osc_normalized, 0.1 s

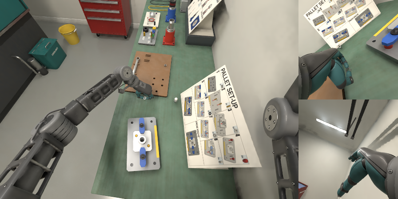R 605 -151 1692, 90 23 -37, 38 -1 92, 96, tips 15 -12 123, 21 106 124, 4 106 125, -13 107 122. L 611 75 929, 0 0 -100, 1 100 0, 5, tips 18 -32 107, 19 -60 108, 7 -43 65, -10 -42 58. Base. Head 6 60. Camera 226 7 1597, 49 5 -87, 11 -99 0

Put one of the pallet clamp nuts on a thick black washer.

[0.000, 0.000, 0.000, 0.000, 0.000, 0.000, -1.00, 0.000, 0.000, 0.000, 0.000, 0.000, 0.000, 0.000, 0.000, 0.000, 0.000, 0.000, 0.000, -0.097, -0.004, 0.076, -0.001, 0.012, 0.025, 1.00, 0.000, 0.000, 0.000, 0.000, 0.000, 0.000, 0.000, 0.000, 0.000, 0.000, 0.000, 0.000, 0.000, 0.000, 0.000, 0.000, 0.000]
